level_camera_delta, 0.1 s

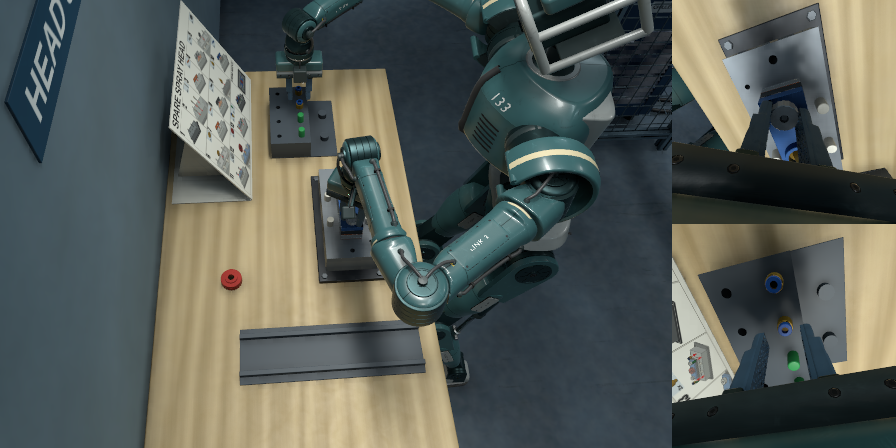R -43 1076 1125, 0 100 0, 100 0 9, 35. L 86 1050 729, 0 100 0, -90 0 43, 26. Base. Camera 1179, 4 83 56, 100 -5 0

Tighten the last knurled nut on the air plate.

R500500500 L501501499500562500474
